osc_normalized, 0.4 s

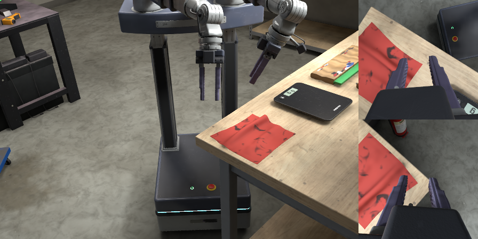R 639 53 1047, 45 -6 -89, -14 -99 0, 32. L 531 197 1047, -6 -44 -89, -99 13 0, 32. Camera 1640 33 1633, -83 -6 -55, -2 100 -8

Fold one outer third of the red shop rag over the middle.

[0.002, -0.004, -0.249, -0.002, -0.005, 0.000, 0.20, -0.003, -0.003, -0.249, -0.003, 0.003, 0.000, 0.19]
